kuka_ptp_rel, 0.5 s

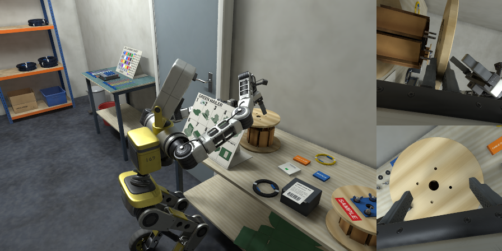R joints 115 9 -86 58 83 -95 -121, 592 -64 1024, 46 -9 -88, -19 -98 0, 108. L joints 63 33 -50 78 -47 45 25, 587 37 957, 27 -96 0, 0 0 100, 12. Torso joints 230. Base. Camera -393 -1071 1620, 42 79 -46, 88 -48 -2

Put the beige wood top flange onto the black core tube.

L: PTP_REL {A1 0.89, A2 -2.76, A3 -1.48, A4 -0.91, A5 -1.33, A6 -2.08, A7 0.55}
L: GRIP(5.9)
